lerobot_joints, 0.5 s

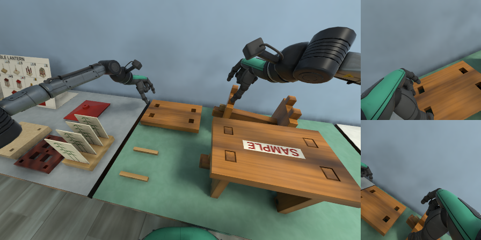R joints 103 72 -85 131 -124 61 -106, 499 -169 1113, 29 24 -92, 96 -4 29, 51, tips 15 2 125, 15 92 126, 6 43 74, -10 40 66, -21 39 59. L joints 88 38 -86 66 95 -46 17, 670 152 967, -8 -35 -93, -98 22 0, 51, tips 15 -2 124, 15 -92 126, 6 -44 74, -10 -41 66, -22 -39 59. Torso joints 273. Base. Head 0 39. Camera 125 0 1331, 71 0 -70, 0 -100 0
{"right_j1.pos": 103.1, "right_j2.pos": 72.4, "right_j3.pos": -85.4, "right_j4.pos": 130.9, "right_j5.pos": -124.2, "right_j6.pos": 61.1, "right_j7.pos": -106.4, "right_grip.pos": 53, "right_thumb_x.pos": 15.2, "right_thumb_y.pos": 1.8, "right_thumb_z.pos": 124.7, "right_index_x.pos": 14.9, "right_index_y.pos": 92.0, "right_index_z.pos": 125.5, "right_middle_x.pos": 6.4, "right_middle_y.pos": 43.4, "right_middle_z.pos": 74.3, "right_ring_x.pos": -9.7, "right_ring_y.pos": 39.8, "right_ring_z.pos": 66.0, "right_little_x.pos": -21.4, "right_little_y.pos": 38.8, "right_little_z.pos": 59.2, "left_j1.pos": 87.8, "left_j2.pos": 38.5, "left_j3.pos": -85.8, "left_j4.pos": 65.6, "left_j5.pos": 95.1, "left_j6.pos": -46.4, "left_j7.pos": 17.2, "left_grip.pos": 53, "left_thumb_x.pos": 14.9, "left_thumb_y.pos": -1.7, "left_thumb_z.pos": 124.4, "left_index_x.pos": 14.9, "left_index_y.pos": -92.0, "left_index_z.pos": 125.5, "left_middle_x.pos": 5.9, "left_middle_y.pos": -43.6, "left_middle_z.pos": 74.1, "left_ring_x.pos": -9.9, "left_ring_y.pos": -40.7, "left_ring_z.pos": 66.3, "left_little_x.pos": -21.6, "left_little_y.pos": -39.4, "left_little_z.pos": 59.2, "t1.pos": 273.4, "forward.pos": 0.0, "left.pos": 0.0, "turn_left.pos": 0.0, "pan.pos": 0.0, "tilt.pos": 39.1}

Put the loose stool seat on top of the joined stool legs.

{"right_j1.pos": 95.2, "right_j2.pos": 49.1, "right_j3.pos": -92.9, "right_j4.pos": 108.0, "right_j5.pos": -131.7, "right_j6.pos": 61.7, "right_j7.pos": -99.4, "right_grip.pos": 53, "right_thumb_x.pos": 15.3, "right_thumb_y.pos": 2.0, "right_thumb_z.pos": 124.6, "right_index_x.pos": 15.1, "right_index_y.pos": 92.3, "right_index_z.pos": 125.8, "right_middle_x.pos": 5.7, "right_middle_y.pos": 43.5, "right_middle_z.pos": 74.3, "right_ring_x.pos": -9.7, "right_ring_y.pos": 39.9, "right_ring_z.pos": 65.8, "right_little_x.pos": -21.2, "right_little_y.pos": 38.8, "right_little_z.pos": 59.2, "left_j1.pos": 85.5, "left_j2.pos": 33.5, "left_j3.pos": -86.6, "left_j4.pos": 58.1, "left_j5.pos": 92.8, "left_j6.pos": -44.5, "left_j7.pos": 14.4, "left_grip.pos": 53, "left_thumb_x.pos": 14.8, "left_thumb_y.pos": -1.8, "left_thumb_z.pos": 124.4, "left_index_x.pos": 15.0, "left_index_y.pos": -91.4, "left_index_z.pos": 125.4, "left_middle_x.pos": 5.7, "left_middle_y.pos": -43.9, "left_middle_z.pos": 73.7, "left_ring_x.pos": -9.9, "left_ring_y.pos": -40.7, "left_ring_z.pos": 66.4, "left_little_x.pos": -21.7, "left_little_y.pos": -39.6, "left_little_z.pos": 59.1, "t1.pos": 272.5, "forward.pos": 0.0, "left.pos": 0.0, "turn_left.pos": 0.0, "pan.pos": 0.0, "tilt.pos": 39.1}
